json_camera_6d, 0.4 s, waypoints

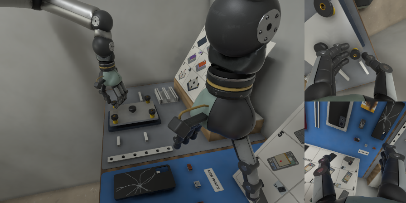R 112 107 332, 5 85 52, -57 -41 71, 126, tips 0 -75 145, 23 74 147, 0 74 147, -23 74 147. L -163 -1 772, 5 85 53, -93 -15 34, 32, tips 0 26 145, 23 -23 146, 0 -24 146, -23 -23 146. Base. Camera 464, -5 -85 -53
{"right": {"position": [0.112, 0.107, 0.332], "rotation": [-0.823, 0.331, -0.462, -0.567, -0.410, 0.715], "gripper": 0.126, "thumb": [0.000, -0.075, 0.145], "index": [0.023, 0.074, 0.147], "middle": [0.000, 0.074, 0.147], "ring": [-0.023, 0.074, 0.147]}, "left": {"position": [-0.163, -0.001, 0.772], "rotation": [-0.371, 0.506, -0.778, -0.927, -0.154, 0.342], "gripper": 0.032, "thumb": [0.000, 0.026, 0.145], "index": [0.023, -0.023, 0.146], "middle": [0.000, -0.024, 0.146], "ring": [-0.023, -0.023, 0.146]}, "base": [0.000, 0.000, 0.000]}

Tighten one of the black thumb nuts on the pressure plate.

{"right": {"position": [0.112, 0.107, 0.331], "rotation": [-0.823, 0.332, -0.462, -0.567, -0.411, 0.714], "gripper": 0.126, "thumb": [0.000, -0.075, 0.145], "index": [0.023, 0.074, 0.147], "middle": [0.000, 0.074, 0.147], "ring": [-0.023, 0.074, 0.147]}, "left": {"position": [-0.162, -0.001, 0.773], "rotation": [0.540, 0.422, -0.728, -0.840, 0.321, -0.437], "gripper": 0.028, "thumb": [0.000, 0.023, 0.145], "index": [0.023, -0.021, 0.146], "middle": [0.000, -0.021, 0.147], "ring": [-0.023, -0.020, 0.146]}, "base": [0.000, 0.000, 0.000]}
